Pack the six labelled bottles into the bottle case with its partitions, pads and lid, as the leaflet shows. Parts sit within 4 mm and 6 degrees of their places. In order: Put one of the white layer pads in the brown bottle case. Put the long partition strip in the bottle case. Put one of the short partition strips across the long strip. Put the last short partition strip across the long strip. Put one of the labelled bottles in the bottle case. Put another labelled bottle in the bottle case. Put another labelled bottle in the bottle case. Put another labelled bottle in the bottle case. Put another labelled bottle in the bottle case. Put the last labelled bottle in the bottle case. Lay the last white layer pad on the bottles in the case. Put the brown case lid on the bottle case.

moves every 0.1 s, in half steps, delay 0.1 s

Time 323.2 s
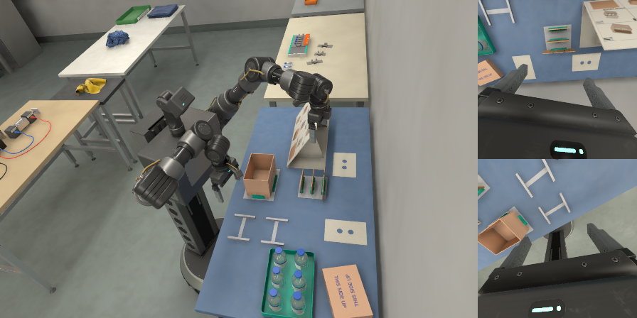C544 R449733451500600500447500415110e409665403 L543718500500600500553500585110e493660539

hold
R500496500 L500496500
R500488500e500488500 L500488500e500488500
R500476500e500476500 L500476500e501476502
R498464501e502464499 L498464501e502462504
R498454501e500456500 L498454501e498456496
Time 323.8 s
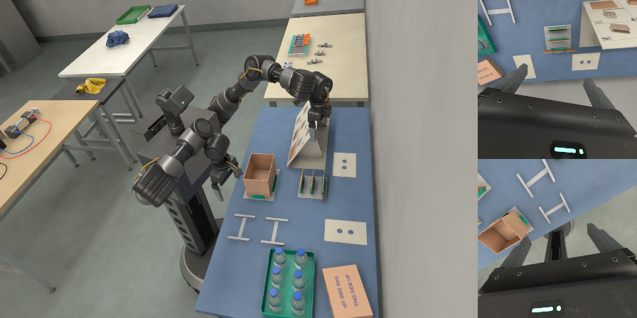C544 R449729451500600500447500415110e409662403 L543714499500600500553500585110e492656539

R498442501e496448502 L498442501e497452493
R500438500e495444504 L500438500e497448495
R500442500e497444504 L500442500e499448498
R500448500e500448500 L500448500e500448500
R500448500e500448500 L500448500e500448500
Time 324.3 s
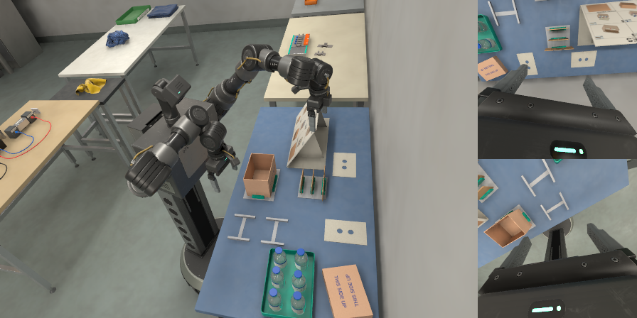C544 R449717451500600500447500415110e408651403 L542702500500600500553500585110e492647538

R500448500e500448500 L502448499e500448500
R500448500e500448500 L502446499e500448500
R500446500e500448500 L500444500e499448503
R500448500e500448500 L500446500e499448503
R500446500e498446501 L500446500e499448503
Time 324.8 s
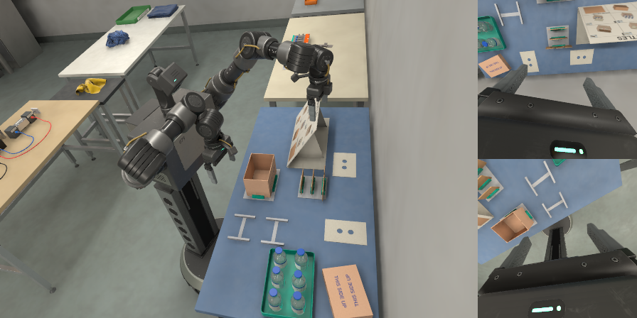C544 R449705450500600500447500415110e408639403 L543690499500600500553500585110e492634538

R500450500e500448500 L500450500e500450500
R500446500e500448500 L500446500e498448501
R500448500e500450500 L500448500e500448500
R500448500e500448500 L500446500e500448500
R498450501e500450500 L500450500e500450500
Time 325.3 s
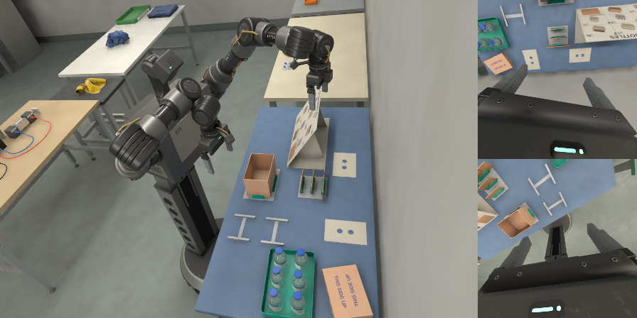C544 R449692450500600500447500415110e408626403 L543677499500600500553500585110e492622538

R500452500e502450499 L500452500e502450499
R500462500e505458496 L500464500e506454508
R500476500e504472498 L500476500e504466509
Le503482507
hold
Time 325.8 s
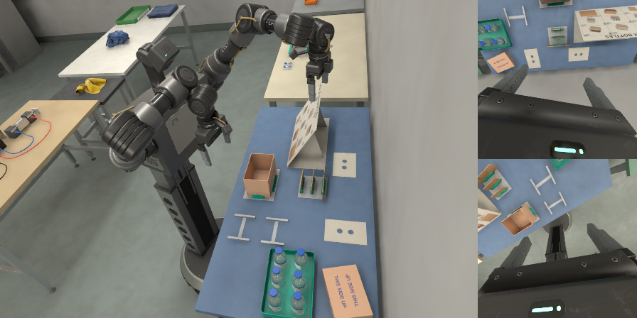C544 R449683451500600500447500415110e409616403 L543669499500600500553500585110e493611539

R500498500
L500498500
hold
hold
B503500495
B511500482
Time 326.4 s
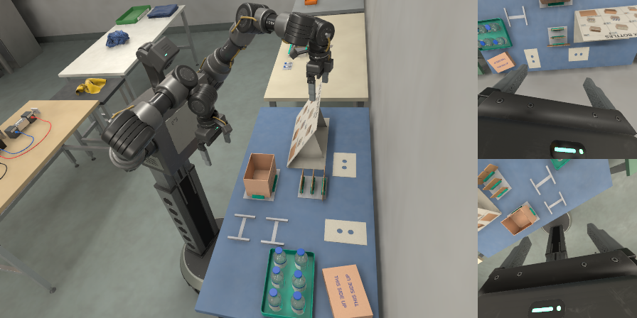C544 R449683451500600500447500415110e409615403 L543668499500600500553500585110e493610539

B522499464
R503502492 L504502489 B531499447
B537498439
B538498437
R498500494 B534498444
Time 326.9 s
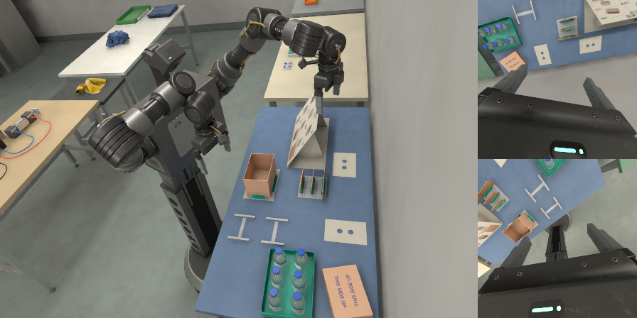C544 R448683434500600500435500424110e399615391 L548669467500600500565500576110e506610510

L493496505 B525499458
B514500477
L494492518
R500496516 L500494518
hold
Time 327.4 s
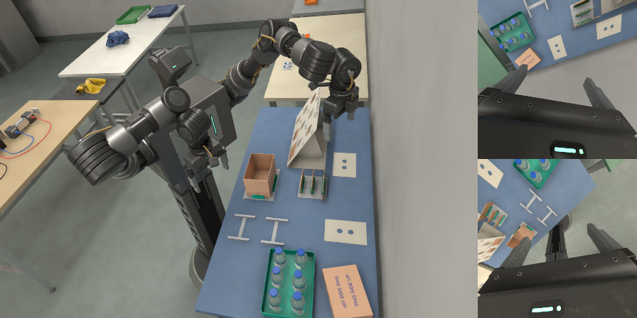C544 R445683422500600500427500431110e394615387 L548668445500600500573500569110e510610497

hold
hold
hold
hold
hold
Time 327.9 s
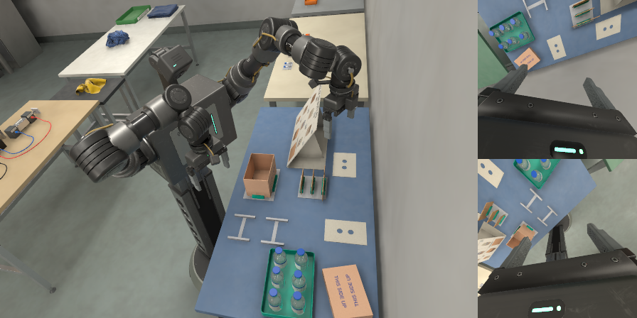C544 R446684422500600500427500431110e394615387 L549669445500600500573500569110e510610497

hold
hold
hold
L507522512500512500460e521494535
L512544529500526500460e542492566
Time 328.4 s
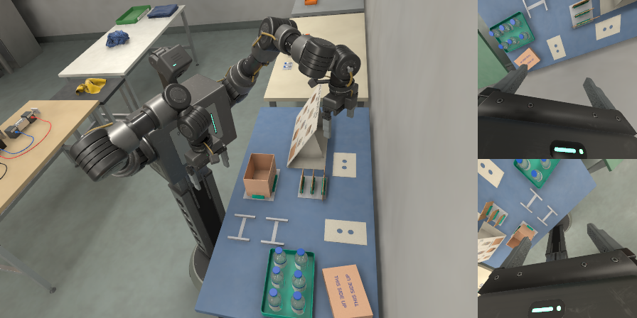C544 R446683423500600500427500431110e394615387 L549668446500600500573500569110e510610497

L519572554500542500460e564498592
L522584567498550501460
L526594572498556501460
L525596568498558501460e575538583
L523596564500558500500e570546574
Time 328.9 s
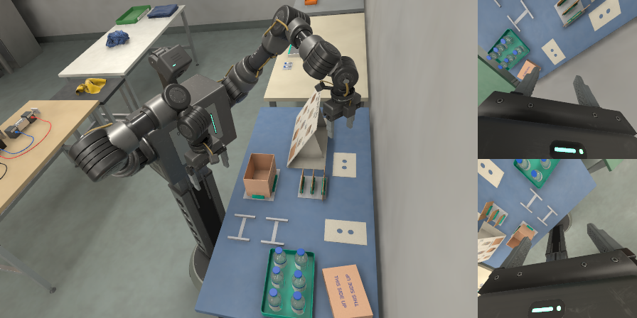C544 R446683423500600500427500431110e394615387 L554687459500600500593500538053e527613519

L520598564500558500500e572558570
L522598567500558500500e565562568
L523598572500558500500e561568566
L526598572500558500500e554570564
L525598570500558500500e546566561
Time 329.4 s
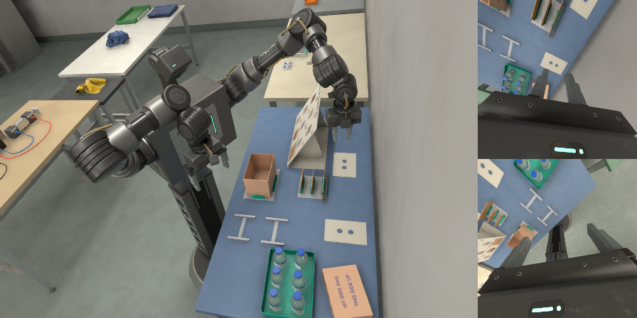C544 R445683423500600500427500431110e394616387 L559710475500600500600500491035e543628535

L524598569500558500500e543572561
L524598569502558499500e537572560
L522596567499556498500e534580560
L524600569500558500500e532584560
L525598570500558500500e526582559
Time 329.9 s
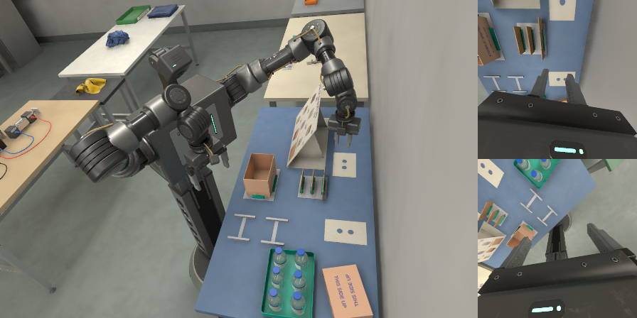C544 R445683423500600500427500431110e394616387 L564731489500600500587500450035e550642546

L525598570500558500500e518580556
L525596570499556498500e511576556
L524596569499558498500e508578553
L524594569500558497500e504580551
L524600569502558499500e501580551
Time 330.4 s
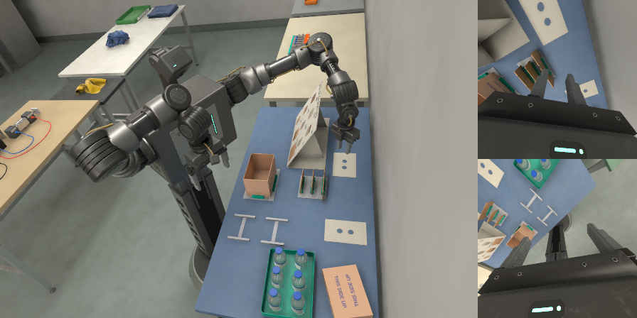C544 R446683423500600500427500431110e394616387 L571754505500600500555500417035e554660559

L525600570500558500500e496578545
L527598569500558500500e495562541
L524598569499558498500e492560538
L524596566499558498500
L521594566499556498500
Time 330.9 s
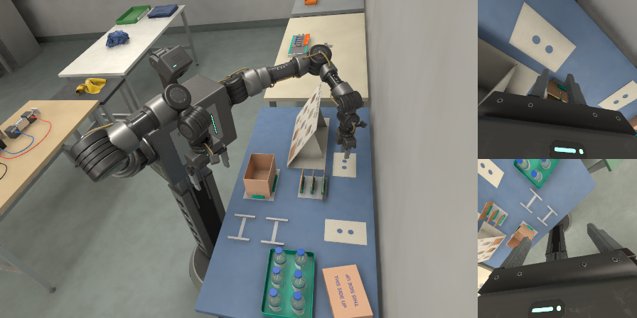C544 R446683423500600500427500431110e394616387 L577780523500600500506500400035e554680570

L522588560500552500500e492544515
L515574542499536498500
L508562522499520498500
L504544507
L500530500
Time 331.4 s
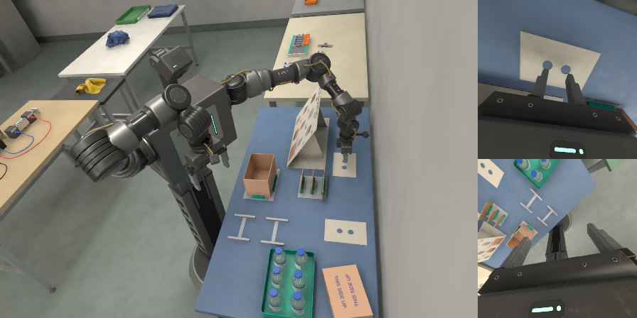C544 R446683423500600500427500431110e394616387 L581798534500600500476500403035e553688571

L500516500500500500500
hold
hold
hold
L497510500
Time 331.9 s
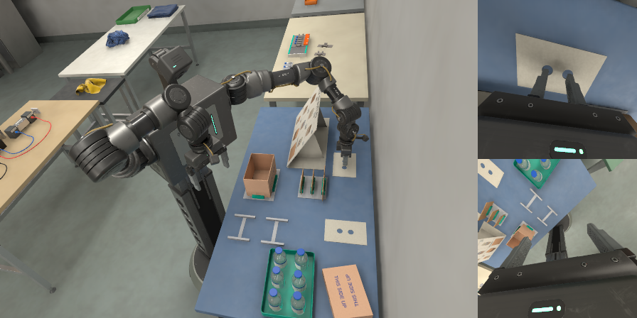C544 R445683423500600500427500431110e394616387 L581801534500600500475500403035e553689570

L496522498
L496530498
L499526498
hold
hold
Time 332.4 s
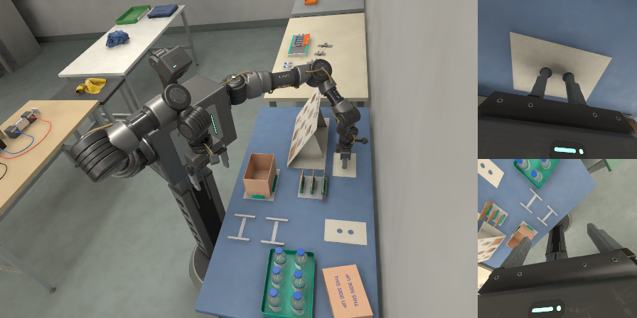C544 R445683423500600500427500431110e394616387 L581806534500600500475500403035e554692568

L500502500
L500502500500500500477
hold
hold
hold
hold
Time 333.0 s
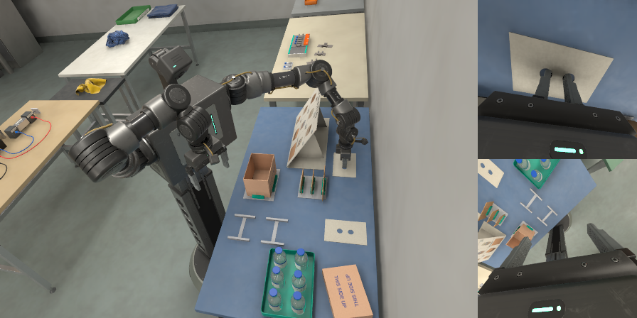C544 R445683423500600500427500431110e394616387 L580806534500600500475500403021e554692568

hold
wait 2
L500476497
L498450491
L491424474
L481416456
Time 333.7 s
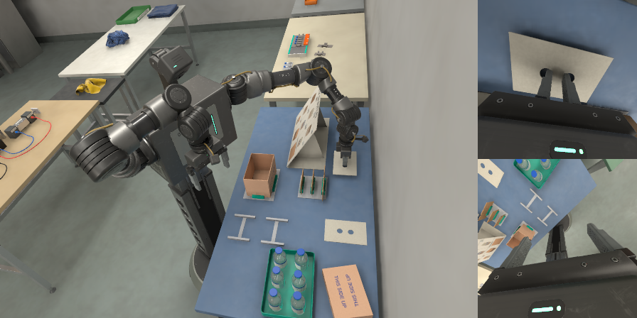C544 R446683423500600500427500431110e394616387 L580799532500600499475499403020e553688570

L476408434
L473406421
L469408414e515458462
L465408415e512454456
L457408421
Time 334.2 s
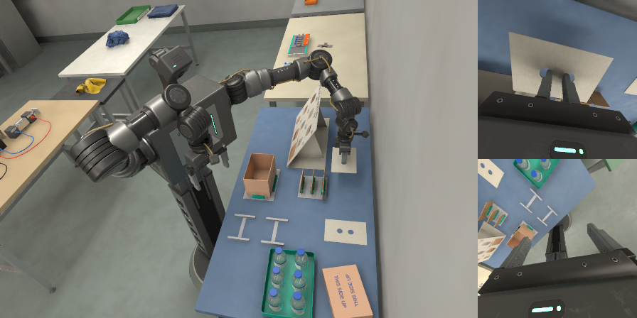C544 R446683423500600500427500431110e394616387 L574779516500600500475500403020e554681568

L448406429
L439406436e505448465
L433404444e501434460
L427406454e498422463
L423406458e493422464
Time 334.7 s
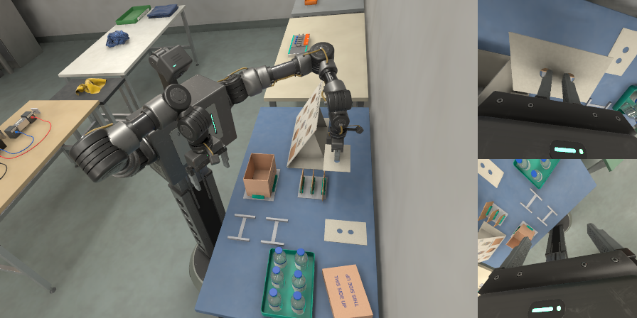C544 R446683423500600500427500431110e394616387 L561757501501600500475500403020e556669559

L420410460e489418462
L420416463e486426462
L433428470e487436466
L448446478501500502500e487450475
L471468488e490468485
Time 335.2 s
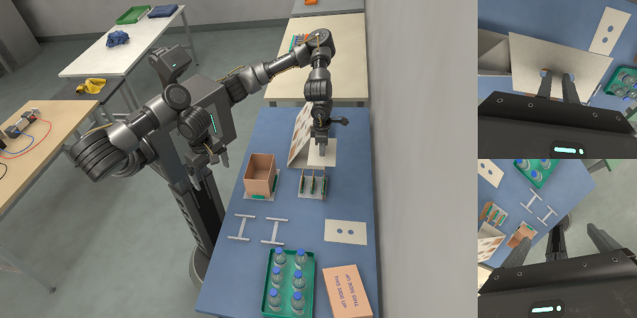C544 R445683423500600500427500431110e394615387 L544738493501600500475500403020e554652551

hold
hold
hold
hold
L497500500 B496500501
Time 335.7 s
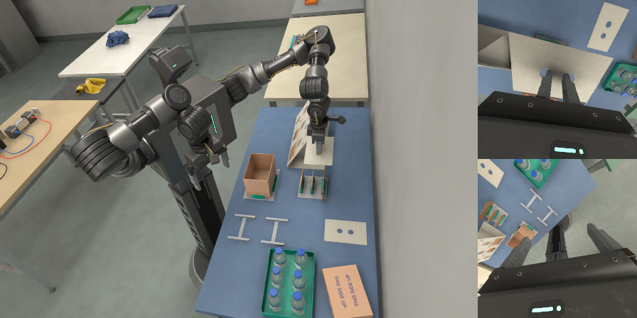C544 R446683423500600500427500431110e394616387 L542735492500600500475500403020e552648549

B484500504
B468500510
B454499517
B448499521
L491494515 B451499518
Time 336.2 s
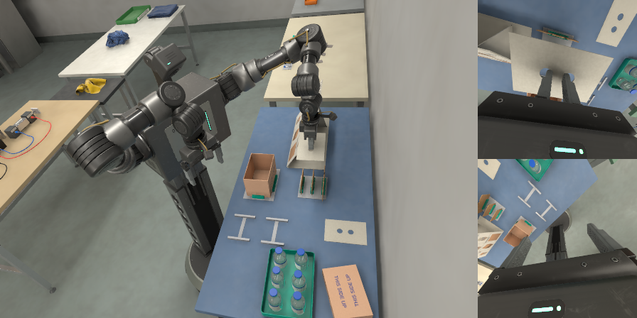C544 R439684432500600501429500430110e388616395 L533736504500600501477501403020e544648559

B462499513
B478499509
B493499509
B501499518
R510504493 B501499533
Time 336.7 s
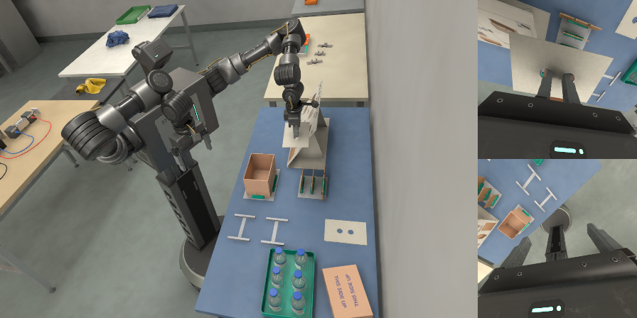C544 R432683445500600500432500427110e383615406 L523735520500600500482500402020e531648577

L499500508 B500499550
L494496516 B500499562
B500499570
R502500503 B500499568
B500499562
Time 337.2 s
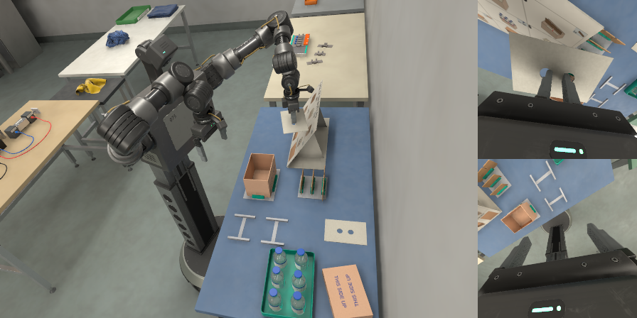C544 R450683459500600500450500413110e411616409 L521735553500600500504500400020e516648610

R503502492 B500499548
B500499533
L496498499 B500499515
R493498498 L497498497
hold
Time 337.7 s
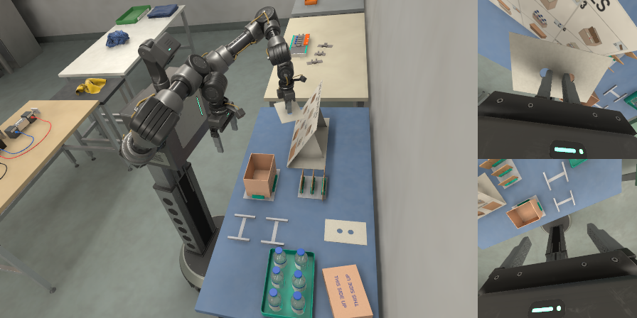C544 R457683466500600500459500409110e424616413 L519735566500600500515500401020e507648623

hold
hold
hold
hold
hold
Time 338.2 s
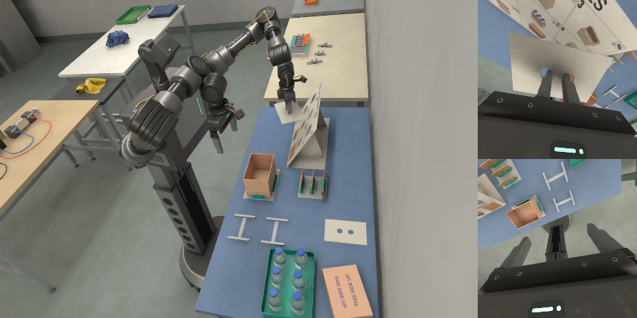C544 R457683465500600500459500409110e423616412 L519735565500600500514500401020e507648622

hold
hold
L483512480500504500500 B500500500
L464526459500510500500
L442540436500516500500
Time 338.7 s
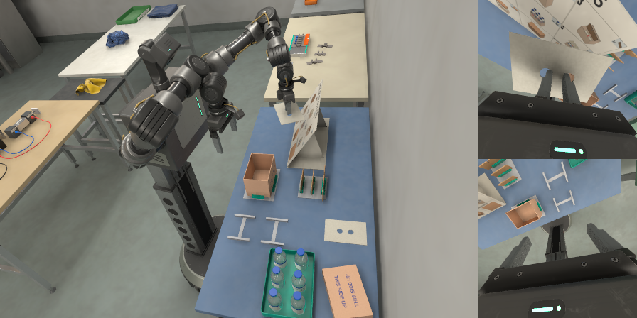C544 R457683465500600500459500409110e423616412 L516737562500600500512500401020e509648619

L431548421500518500500
L422552413500520500500e540514393
L422554413500520500500e536518382
L421554416498522501500e532524375
L419554414499522503500e525532366
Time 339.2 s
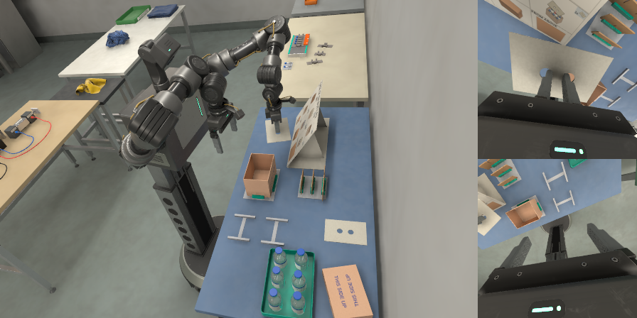C544 R457683465500600500459500409110e423616412 L501748545501600501498501400020e516651600

L421552414498520501500e516536359
L421552414498520501500e505542356
L421550416498520501500
L425550421500520500500
L443548440500514500500
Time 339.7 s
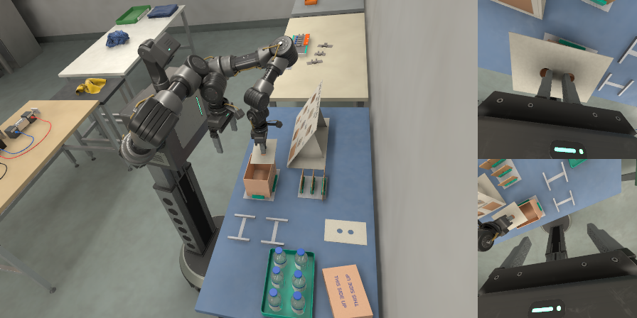C544 R457683465500600500459500409110e423615412 L480762523500600500479500402020e518662560

L463546461500510500500
L483540485
L495530497
L501518502
hold
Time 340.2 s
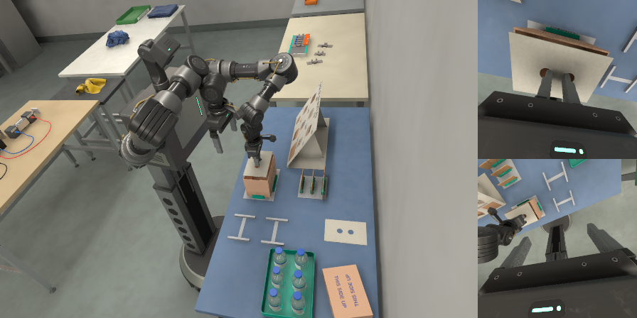C544 R457683465500600500459500409110e423615412 L475770519500600500475500403020e517670551

hold
L500498500
hold
hold
hold
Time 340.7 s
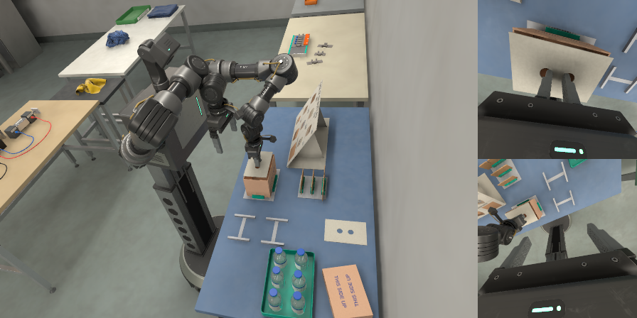C544 R457683465500600500459500409110e423616412 L475770518500600500475500403020e517671551

L501500502
hold
hold
L499502503504500505500
L497506503509500510500
L497512503509500510500
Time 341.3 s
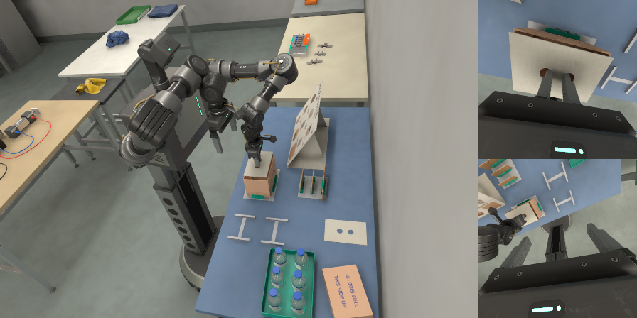C544 R457683465500600500459500409110e423616412 L475770519498600502475501403020e517671552

L498514501506500506500
L500512500
L501510497
L503506495
L505504490
